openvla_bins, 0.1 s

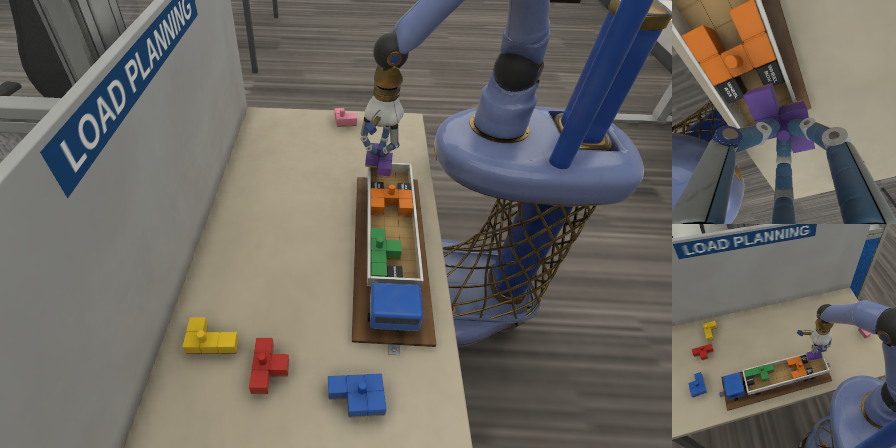R 111 -189 1094, -2 68 73, -59 -60 55, 10, tips 0 -14 146, 12 6 146, -10 6 146. Base. Camera 803, 1 -69 -72

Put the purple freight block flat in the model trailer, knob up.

131 133 126 128 124 124 0 128 128 128 128 128 128 128 128 128 128 128 128
